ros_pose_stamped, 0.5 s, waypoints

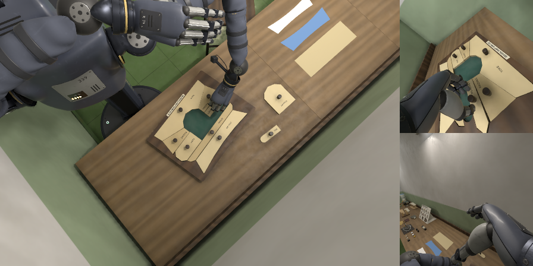R 211 352 699, -25 73 -64, 79 54 30, 96, tips 15 -12 123, 21 106 124, 4 106 125, -13 107 122, -28 104 102. L 249 434 60, 1 -1 -100, -50 87 -1, 33, tips 15 -23 125, 21 -70 125, 3 -71 125, -13 -71 122, -27 -73 109. Camera 524 212 1181, -15 8 -99, 43 91 1
right_pose: {position: {x: 0.2105, y: 0.3524, z: 0.6992}, orientation: {x: -0.367, y: -0.828, z: -0.312, w: 0.289}}
right_gripper: {position: 0.0960}
right_thumb: {thumb_x: 0.0150, thumb_y: -0.0120, thumb_z: 0.1231}
right_index: {index_x: 0.0211, index_y: 0.1057, index_z: 0.1242}
right_middle: {middle_x: 0.0040, middle_y: 0.1062, middle_z: 0.1253}
right_ring: {ring_x: -0.0125, ring_y: 0.1067, ring_z: 0.1216}
right_little: {little_x: -0.0281, little_y: 0.1044, little_z: 0.1022}
left_pose: {position: {x: 0.2494, y: 0.4342, z: 0.0600}, orientation: {x: -0.259, y: 0.966, z: -0.006, w: 0.003}}
left_gripper: {position: 0.0327}
left_thumb: {thumb_x: 0.0146, thumb_y: -0.0227, thumb_z: 0.1247}
left_index: {index_x: 0.0214, index_y: -0.0701, index_z: 0.1250}
left_middle: {middle_x: 0.0035, middle_y: -0.0708, middle_z: 0.1253}
left_ring: {ring_x: -0.0127, ring_y: -0.0710, ring_z: 0.1216}
left_little: {little_x: -0.0275, little_y: -0.0729, little_z: 0.1094}

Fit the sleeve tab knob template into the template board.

right_pose: {position: {x: 0.2101, y: 0.3518, z: 0.6994}, orientation: {x: -0.367, y: -0.828, z: -0.312, w: 0.289}}
right_thumb: {thumb_x: 0.0149, thumb_y: -0.0119, thumb_z: 0.1231}
left_pose: {position: {x: 0.3221, y: 0.4635, z: 0.0857}, orientation: {x: -0.333, y: 0.943, z: -0.001, w: -0.001}}
left_gripper: {position: 0.0342}
left_thumb: {thumb_x: 0.0149, thumb_y: -0.0223, thumb_z: 0.1239}
left_index: {index_x: 0.0214, index_y: -0.0711, index_z: 0.1260}
left_middle: {middle_x: 0.0045, middle_y: -0.0718, middle_z: 0.1253}
left_ring: {ring_x: -0.0127, ring_y: -0.0721, ring_z: 0.1216}
left_little: {little_x: -0.0275, little_y: -0.0739, little_z: 0.1094}
